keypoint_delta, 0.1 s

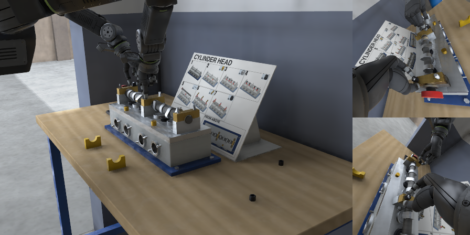R -109 269 1118, 0 100 -1, -22 1 98, 11, tips 13 23 104, 13 57 105, 6 37 57, -9 35 50, -18 33 45. L -167 269 1320, 0 100 1, -86 -1 50, 11, tips 13 -23 104, 13 -57 105, 5 -37 56, -8 -34 50, -18 -34 45. Base. Camera 442, -1 30 95, 100 3 0

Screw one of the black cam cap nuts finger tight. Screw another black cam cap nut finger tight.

R501500500506499508492499493t500500500i500500500m500499505r500500504l500500503 L500500499500499490498499509t500500500i500500500m500500504r500500503l501501503 B500500500
